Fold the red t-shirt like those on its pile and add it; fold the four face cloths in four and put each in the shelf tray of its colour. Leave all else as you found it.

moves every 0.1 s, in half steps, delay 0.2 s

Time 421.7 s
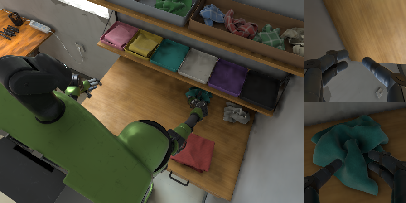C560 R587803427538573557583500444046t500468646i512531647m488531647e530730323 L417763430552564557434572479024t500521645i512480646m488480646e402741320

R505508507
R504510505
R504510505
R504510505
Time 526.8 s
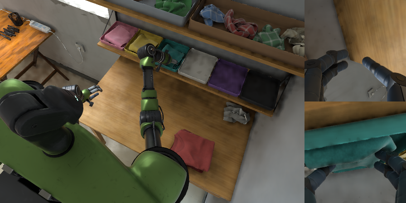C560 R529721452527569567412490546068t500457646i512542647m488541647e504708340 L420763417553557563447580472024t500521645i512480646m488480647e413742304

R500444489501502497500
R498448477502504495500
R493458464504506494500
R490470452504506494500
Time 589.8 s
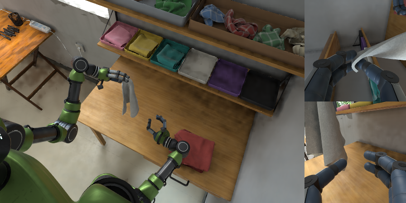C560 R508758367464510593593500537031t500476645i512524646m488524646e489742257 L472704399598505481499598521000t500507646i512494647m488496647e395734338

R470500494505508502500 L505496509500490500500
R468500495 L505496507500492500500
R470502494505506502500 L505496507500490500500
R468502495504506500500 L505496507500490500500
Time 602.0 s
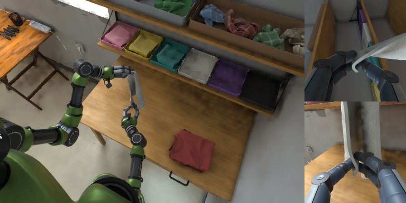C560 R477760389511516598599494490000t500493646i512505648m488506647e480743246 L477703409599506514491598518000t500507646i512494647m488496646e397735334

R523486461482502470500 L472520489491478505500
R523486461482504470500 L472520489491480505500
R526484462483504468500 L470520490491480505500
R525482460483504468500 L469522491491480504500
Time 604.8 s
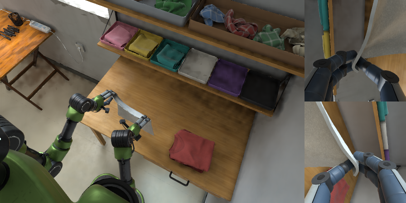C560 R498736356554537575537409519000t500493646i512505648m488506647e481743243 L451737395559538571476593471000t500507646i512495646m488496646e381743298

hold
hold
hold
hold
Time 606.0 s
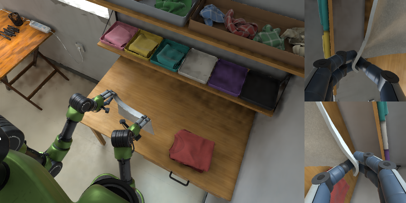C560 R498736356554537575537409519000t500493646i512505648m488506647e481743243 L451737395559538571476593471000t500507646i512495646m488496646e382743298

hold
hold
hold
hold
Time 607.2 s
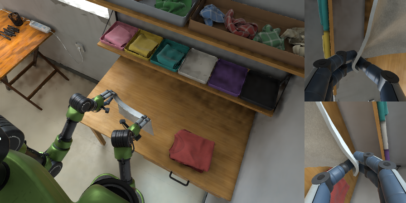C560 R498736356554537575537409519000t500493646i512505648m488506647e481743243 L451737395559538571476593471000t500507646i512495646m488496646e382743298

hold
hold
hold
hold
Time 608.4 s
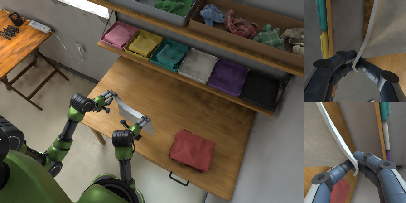C560 R498739357554538575537409520000t500493646i512505648m488506647e481743243 L451739396559538571476592470000t500506646i512495646m488496646e382743298

R518546519495498504500 L519546521495500504500
R519546521495498504500 L519544521493500505500
R519544523495498504500 L519542523
R521542526495498504500 L521540526495500504500
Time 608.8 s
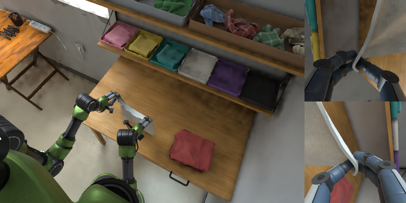C560 R501747360552541575539411523000t500493646i512505648m488506647e481743243 L454748399558542570473591468000t500506646i512495646m488496646e383743300

R522540528495498504500 L523538527495500504500
R524538529 L524538529
R526538529497500503500 L526536529497500503500
R527536530497500503500 L525536527497500503500
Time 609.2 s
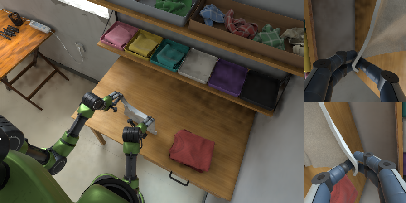C560 R504755365550545574540412526000t500493646i512505648m488506647e480743246 L458755404557546568471589465000t500506646i512495646m488496646e386743304

R525534531495500504500 L526534529495500504500
R525534531495498504500 L526536529
R527536530 L527534530495500504500
R527536530497498503500 L527534530
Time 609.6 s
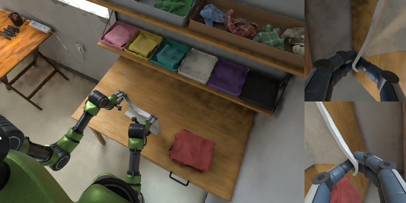C560 R509762370549547573542414528000t500493646i512505648m488505647e481743251 L462762409556548567470588463000t500506646i512495646m488496646e389742309

R527536530497500503500 L527534530497500503500
R527534530497500503500 L526536529496500501500
R527534530497500503500 L527536530496500501500
R527534530497500503500 L527534530497500503500
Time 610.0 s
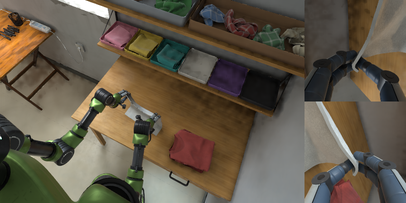C560 R514768376548550572543415530000t500493646i512505648m488505647e482743257 L467768414555551566468586461000t500506646i512495646m488496646e393741315

R527534530497498503500 L527534530497500503500
R527536530 L525532531497500503500
R527534530496498501500 L526532533497500503500
R527532530496500501500 L525530531497500503500
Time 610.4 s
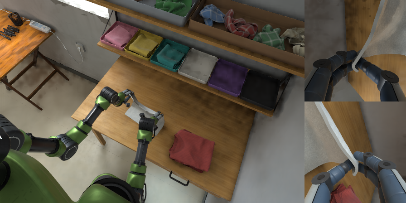C560 R518774381547552571545416532000t500493646i512505648m488505647e483742263 L472774420554553565466585459000t500506646i512495646m488496646e398739320

R523526527497500503500 L523524526
R519520521 L518518519496500501500
R511510511 L510510509
hold
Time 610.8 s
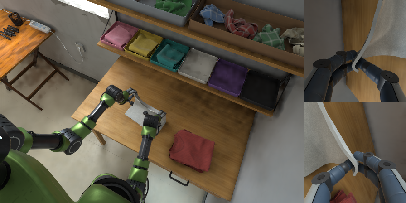C560 R523780387546554571546418533000t500493646i512505648m488505647e485740269 L476780426554555564465584458000t500506646i512495646m488496646e402737327

L499500498
hold
hold
hold
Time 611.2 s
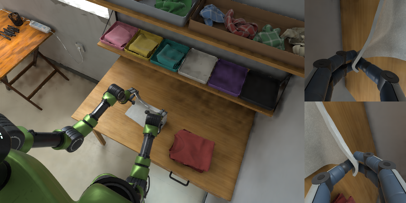C560 R524782389545555571547418534000t500493646i512505648m488505647e486740271 L478781427553556564465583457000t500506646i512495646m488496646e404736329

R499500498 L499500498
R498502494497498499500 L497502493501498502500
R496506489497494499500 L494506485501496502500
R495512482497490499500 L491512476501494504500
R495518476497486499500 L486518469501492504500
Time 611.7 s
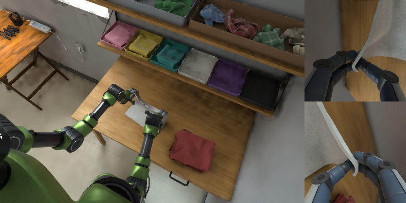C560 R524782388545555570546418534000t500493646i512505648m488505647e486740271 L478782427553556564465583457000t500506646i512495646m488496646e404736328

R494520474496484500500 L485520467500492504500
R494524474496484500500 L483522468500490504500
R492526475496484500500 L483526468500490506500
R491528476496484500500 L483528468500490506500
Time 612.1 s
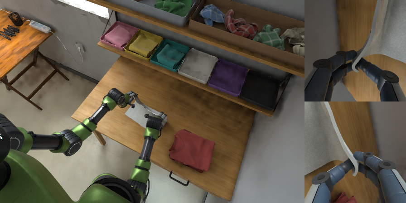C560 R523785385539556573543419540000t500493646i512505648m488505647e486741268 L475785422549557566465582455000t500506646i512495646m488496646e402737325

R489528476495486498500 L482530470
R487530477495490498500 L481530473499496503500
R487532477494492496500 L482534475498496501500
R486534480494494496500 L482536477
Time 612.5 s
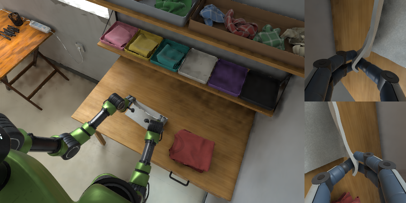C560 R522790381533558574539420546000t500493646i512505648m488505647e485741265 L473790417543558569464581454000t500506646i512495646m488496646e400739320

R486536480494494496500 L486536480496498500500
R485536478494496496500 L486536480
R485536478494496496500 L485536478496498500500
R485534478496496495500 L485536478
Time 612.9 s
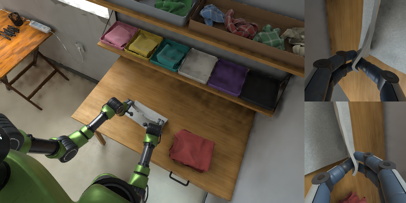C560 R519796378532560574535421550000t500493646i512505648m488505647e485742263 L470796413542560568465580452000t500506646i512495646m488496646e398740318

R482532477494496496500 L482534477496498500500
R482532475494496496500 L482532475
R481530473492496497500 L481530473494500500500
R481528473492496497500 L481528473494500502500
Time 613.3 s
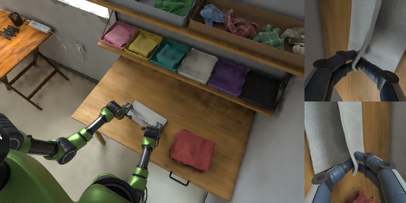C560 R517802374532561572532421553000t500493646i512505648m488505647e484742260 L467802410542561567466579449000t500506646i512495646m488496646e396741315

R482522477492498497500 L482522477494500502500
R486516482 L486518480
R491508488
R495504493497500499500
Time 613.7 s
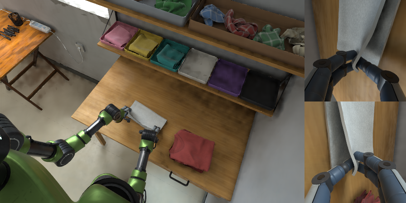C560 R514807370532564570529423557000t500493646i512505648m488505647e483742258 L464807406541564565465577447000t500506646i512495646m488496646e394741313

hold
hold
L497498499
R499498498
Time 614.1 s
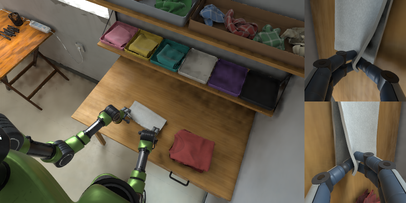C560 R513808369532565569529424558000t500493646i512505648m488505647e483742257 L464808405541564565465577447000t500506646i512495646m488496646e393741312

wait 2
Rt500514493i500488494m500490495 Lt500486493i500510495m500510495
Rt500503496i500498497m500500497 Lt500498497i500500498m500499498
Rt500490499i500510499m500511499 Lt500510499i500489500m500488500
Rt500486500i500514499m500514500 Lt500515500i500486500m500484500
Rt500485501i500515500m500514501 Lt500515501i500486501m500485501
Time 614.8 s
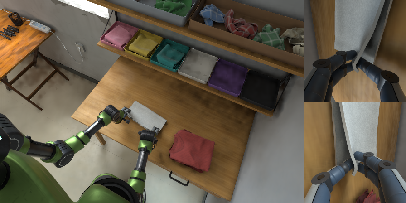C560 R513808369532565569529424558000t500493646i512506647m488506647e483742257 L463808405541564565465577447000t500506645i512494646m488496646e393741312

Rt500492500i500508500m500507500 Lt500508501i500493501m500492501
Rt500498500m500502500 Lt500502500
hold
L499500498
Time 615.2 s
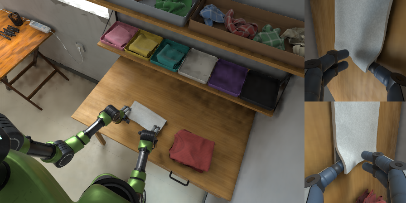C560 R513808369532565569529424558024t500479645i512520646m488520646e483742257 L463808405541564565465577447024t500521645i512480646m488480647e393741312

Lm500501500
Lt500501501
Rt500499501
hold
hold
Rt500498500
hold
Lt500502500
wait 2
R497498493 L498498494
R493498488 L494496490
R489494478 L489492483
R488490475 L487488477
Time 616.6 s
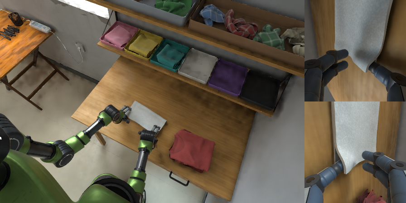C560 R513808369532565569529424558024t500479645i512520646m488520646e482742257 L463808405541564565465577447024t500521645i512480647m488480647e393741312

R487486473 L486484475
R488482475t500500501 L486482475t500499500
R489480476t500501500 L485480478t500499500
R489478478 L486480480
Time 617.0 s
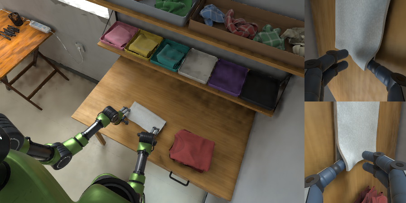C560 R511807365532565569529424558025t500478646i512520646m488520646e482743253 L462807402541564565465577447025t500522646i512480647m488480647e391742309

R490480480 L489480483
R494482485 L492484486
R499482487501504504500 L496484489500504504500
R504480488502508506500 L496484489497508510500
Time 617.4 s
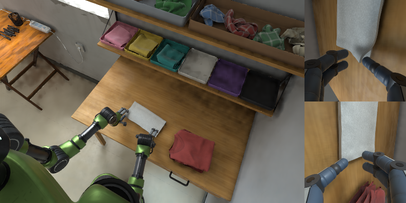C560 R510804361532565569529424558024t500479646i512520646m488520646e481743249 L459804398541564565465577447024t500521646i512480647m488480647e388743305

R509472486504512511500 L497480486496516519500
R514466480503516514500 L498476484495522526500
R517462476504518516500 L500472483494526528500
R518460476505520518500 L502472482493526531500
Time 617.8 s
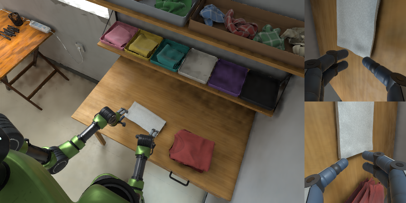C560 R510800359533565569533424556024t500479646i512520646m488520646e480743247 L459801396540567563459574447024t500521646i512480647m488480647e387743305

R518462476505520518500 L502472482493526531500
R521460477505520518500 L504474481493528533500
R522462474505520518500 L504476481494528530500
R524464474505522518500 L504478483494528530500
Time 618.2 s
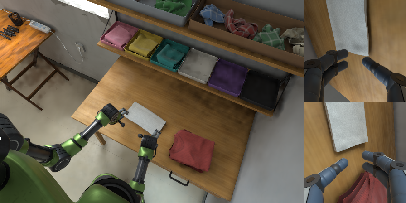C560 R513794356533567567546427550024t500479646i512520646m488520646e479743244 L459797393537576554439564453024t500521646i512480647m488480647e390742308

R524466474505522518500 L504480483494526530500
R524466474504520516500 L506480483493526533500
R526466473504520516500 L506484483493526533500
R526466473506520515500 L507484484493528531500
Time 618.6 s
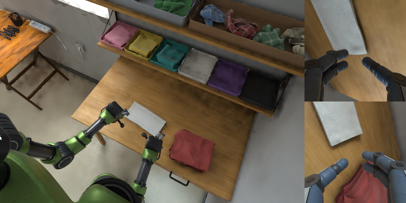C560 R517788351534569564560431542024t500479646i512520646m488520646e478743242 L459793390531583545422550462024t500521646i512480647m488480647e394742311

R528468472508522514500 L508488486493530526500
R528470472508522514500 L508490486492532523500
R528470472508522514500 L509492486490534519500
R530468471509522513500 L509492486491536516500
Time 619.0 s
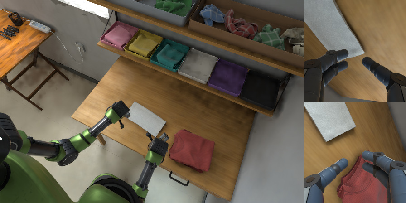C560 R522782347535570562570436532024t500479646i512520646m488520646e477743241 L460791387522590537409533475024t500521646i512480647m488480647e399740314

R529470470509522513500 L509494486491536514500
R529470470509520513500 L509494486491536514500
R531472469509520513500 L511492485489538515500
R533472470509522513500 L512492487489538515500
